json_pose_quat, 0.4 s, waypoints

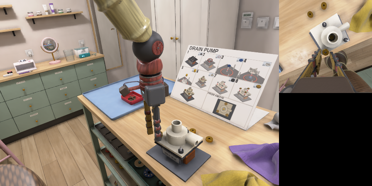R 523 -21 100, 1 1 -100, -43 -90 -1, 32. Camera 209 -385 466, 54 73 -42, 77 -63 -11
{"arm": {"position": [0.523, -0.021, 0.100], "rotation": [0.005, -0.975, 0.223, -0.004], "gripper": 0.032}}

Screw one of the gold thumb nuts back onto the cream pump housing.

{"arm": {"position": [0.523, -0.029, 0.100], "rotation": [0.002, -0.988, -0.156, -0.003], "gripper": 0.018}}
